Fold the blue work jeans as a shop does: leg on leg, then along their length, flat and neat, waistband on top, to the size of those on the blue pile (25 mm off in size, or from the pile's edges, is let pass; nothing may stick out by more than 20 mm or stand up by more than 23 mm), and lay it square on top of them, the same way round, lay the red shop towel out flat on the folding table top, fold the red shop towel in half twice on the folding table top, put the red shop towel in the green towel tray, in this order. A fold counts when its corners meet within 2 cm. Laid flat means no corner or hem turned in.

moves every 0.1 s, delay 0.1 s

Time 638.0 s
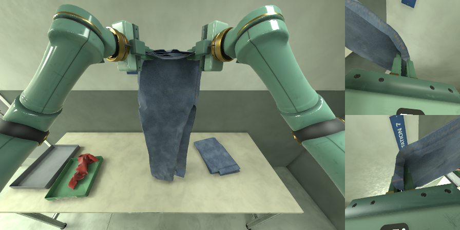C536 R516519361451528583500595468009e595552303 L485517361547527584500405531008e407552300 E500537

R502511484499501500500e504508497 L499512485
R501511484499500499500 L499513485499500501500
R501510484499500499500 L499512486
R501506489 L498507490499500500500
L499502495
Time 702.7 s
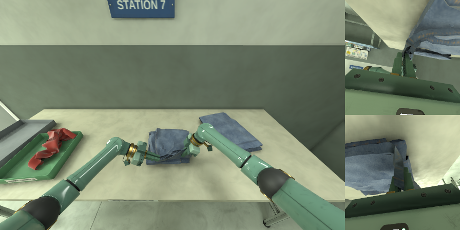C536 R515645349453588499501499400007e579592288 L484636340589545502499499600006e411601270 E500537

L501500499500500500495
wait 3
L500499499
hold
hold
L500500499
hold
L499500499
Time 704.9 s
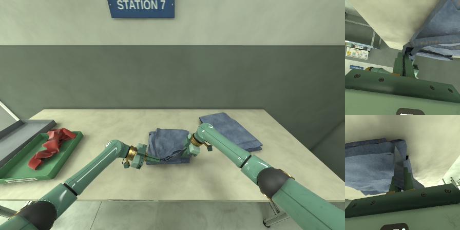C536 R515645349453588499501499400007e579592288 L484637336589545502499499600003e409602267 E500537

hold
L499497503
L498495506
L498495507
L499497507
L499497508
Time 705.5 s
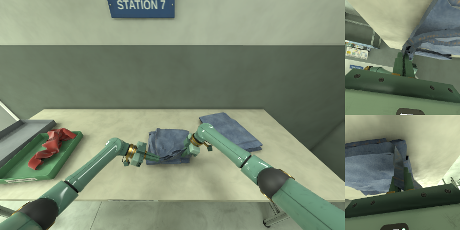C536 R515645349453588499501499400007e579592288 L484636339589545501499499600003e410601269 E500537

L499497508
L498498509
L498499510
L498500510
L498500509
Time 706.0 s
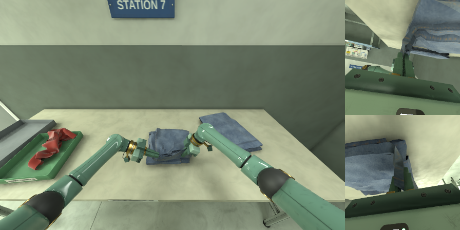C536 R515645349453588499501499400007e579592288 L483635344589545501499499600003e413599273 E500537

L499500507
L499502506
L499505505
L500507504
L500505502501500501500
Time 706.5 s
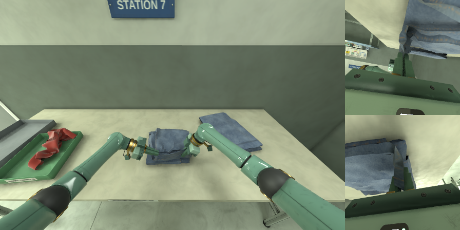C536 R515645349453588499501499400007e579592288 L482637348589545501499499600003e416598276 E500537

hold
hold
hold
L500501496502500501500
L500501492504499502500
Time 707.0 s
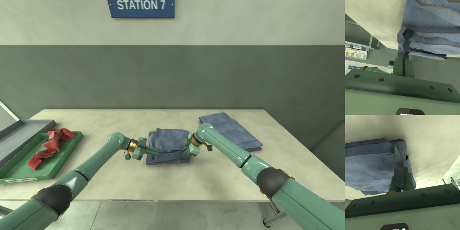C536 R515645349453588499501499400007e579592288 L482638348589546502499497600003e415598276 E500537

L500501490505499503500
L500500489506500503500
L499502490506500502500
L499503490506499502500
L499503490507499503500
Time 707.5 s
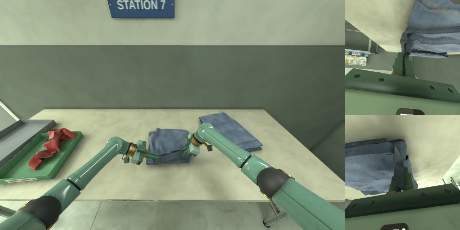C536 R515645349453588499502499400007e579592288 L482639342586550508498487599003e410601268 E500537

L500502490507499504500
L499503491508499504500
R501499500 L499505492509499504500
L499506492509499504500
L499507492509499504500
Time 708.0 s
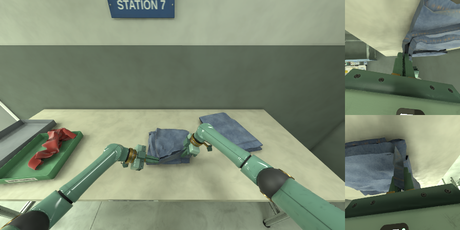C536 R515645349453588499502499400007e579592288 L482641338583553518498472596003e407604261 E500537

L499508492508499504500
L499508493508499504500
L498505495
L497503498501500502500
L497502499500500502500
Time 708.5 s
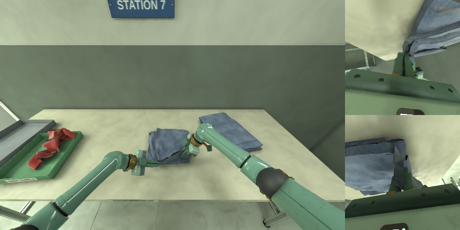C536 R515645349453588499502499400008e579592288 L483643335580554524498461592003e407606256 E500537

hold
hold
R503498501500500500509
hold
R503498500
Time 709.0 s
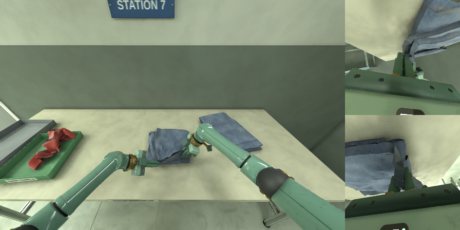C536 R515645349453588499502499400017e579592288 L482643335580555525498461592003e406606255 E500537

hold
R500499499500500500510
R500500500
R500500501500500500503
R500499501
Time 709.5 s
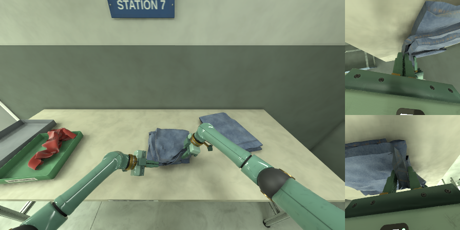C536 R515645349453588498502499400030e579592288 L482643335580555524498462592003e406606255 E500537

R501497500
R504493499
R507488499
R508485500
R507484500502500501500
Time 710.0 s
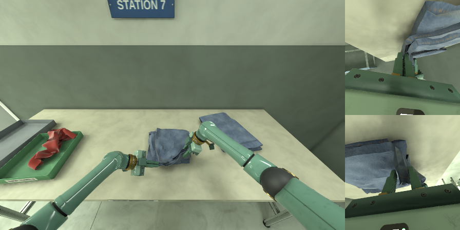C536 R518641349453588499502499400030e582590289 L482643335580555524498462592003e406606256 E500537

R508483500504500500500 L499501499502500500500
R509482498505500500500 L499503499505501500500
R508485498505500500500 L499504498506501499500
R504491497505500500500 L499503498506500499500
R500495496506499500500 L498504498506500499500
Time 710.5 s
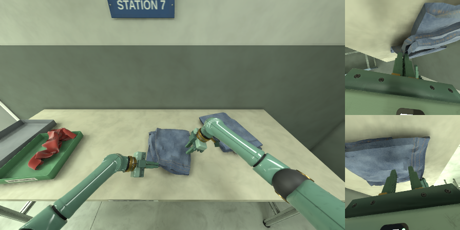C536 R521633349453588507501508400030e590590286 L482645334580553528499455589003e407607253 E500537

R497497496507500500500 L498504498507500499500
R494499495507500500500 L499504498506500500500
R492499493506500501500 L500505498506500500500
R489499491506500501500 L500505498506501500500
R486499490507500500500 L500505498506501499500
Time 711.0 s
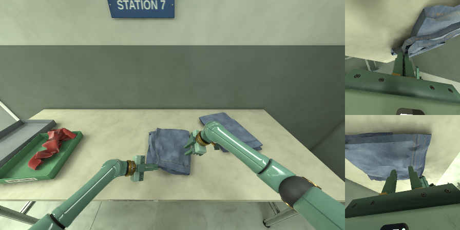C536 R518632345452586517501520402030e592593282 L481647333581549533500445584003e408609248 E500537

R483498490507500500500e495510492 L500504498506501499500
R481498489506500500500 L500505498506500499500
R478498489506500500500 L500505498506500500500
R476499489507500500500 L500505497506500500500
R484499493 L500503498
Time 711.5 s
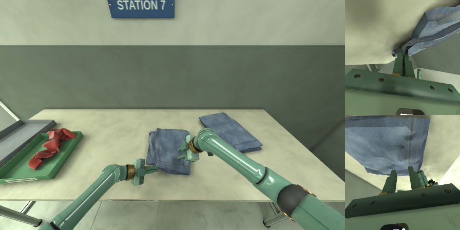C536 R508632340452584528501532405030e589598279 L482650332582545537500436577003e410611245 E500537

hold
hold
hold
hold
hold
R500500499
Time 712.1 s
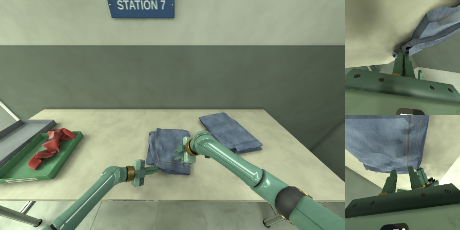C536 R506632339452583529501533406030e588598278 L482650332582544537500436577003e410612244 E500537

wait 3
L501496500502500500500
L502492501504499500500
R501499499 L502490501505499501500
L501490501504499501500
L501490501504499501500
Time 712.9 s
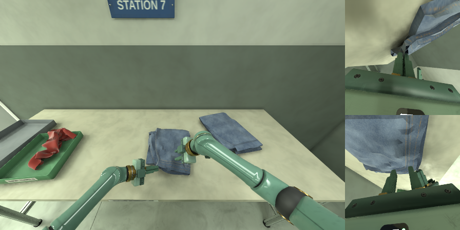C536 R506632339452583529501533406030e588598278 L482647332581543541500432573003e410612243 E500537

L501490502504498501500
L501491503504497502500
L501491503505497503500
L501491504505497503500
L500491505504497503514
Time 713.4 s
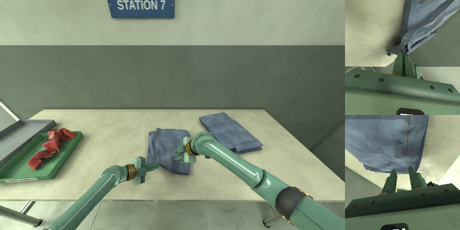C536 R506632339452583529501533406030e588598278 L483642334577543548499426567003e410612241 E500537

L501493505503498502510
L502495505501499500514
L502496506
L501496506500500500516
L501496505
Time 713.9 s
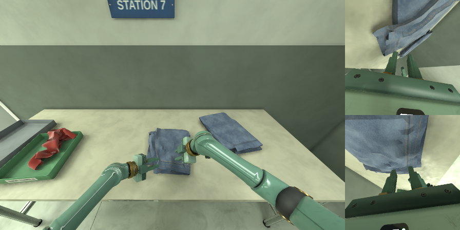C536 R506632339452583529501533406030e588598278 L483639337575543550499425566036e411612243 E500537

L502497505
L503499504
L503500502
hold
L500500500500500500505
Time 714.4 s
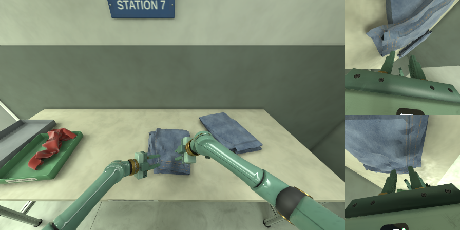C536 R506632339452583529501533406030e588598278 L484639339575543550499425566036e412612245 E500537

hold
L500499500500500500496
hold
hold
hold
R495500507498500499496 L498501497
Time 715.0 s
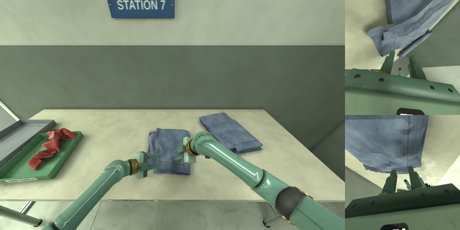C536 R506632339452583529501533406030e588598278 L484639339575543550499425566038e412612245 E500537

R491501513496500499492 L497501496
R489501515495500499500 L495501495
R490501513495500498496 L495501495
R491501512495500498500 L496502494
R491501512495500498496 L496502495
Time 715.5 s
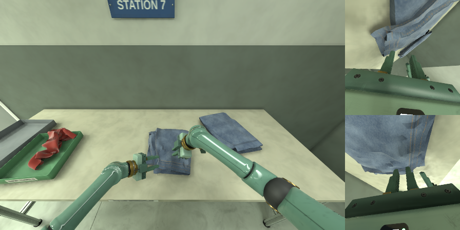C536 R502633345455586522502526403018e579595286 L483639337575543550499425566038e410612242 E500537

R491502513495500498500 L495501495
R491502512495500498496 L495501496
R491503511495501498500 L495501496
R490504509496501498500 L496501495
R488505510496500498500 L496500495
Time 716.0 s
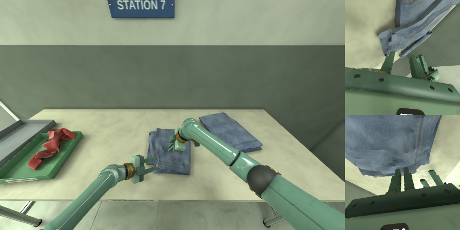C536 R497634352458590514502516401009e568590292 L480640334575543550499425566038e408611240 E500537

R487507510495500498500 L496500495
R488510511495501498500 L496501495
R489512510495501498491 L496502494499500501500
R492513507496500498500 L496502494
R494513503496500499500 L497502495
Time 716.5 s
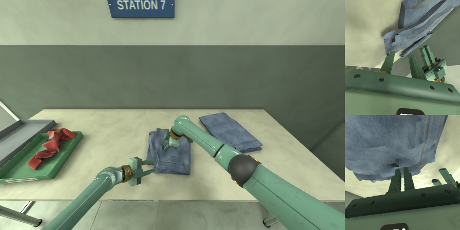C536 R490640357461592505503506400000e553583296 L478641331575544550500425566038e406610238 E500537

R497514501497501499500 L497501496
R499515500 L496501496
R501517500 L495501496
R501517499 L495502496500499500500
R500511499
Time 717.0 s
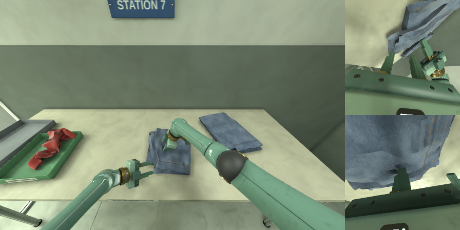C536 R489648358462593502502503400000e546581296 L476642329575544550500425566038e404610236 E500537

hold
R501500500
hold
hold
R500502499
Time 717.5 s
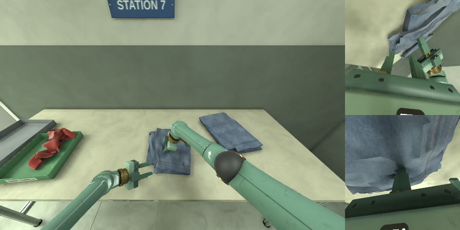C536 R490650357462593502502503400000e545581296 L475642329574544550499425566038e404610235 E500537

R500503499
R500502499
R500501498
hold
R499500498
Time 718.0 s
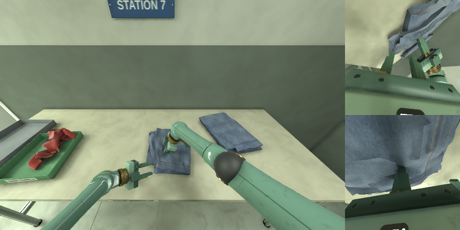C536 R490651357462593502502503400000e545582295 L475642329574544550499425566038e404610235 E500537

R498499498
R497499497
R497499496
R497499496
R497500495
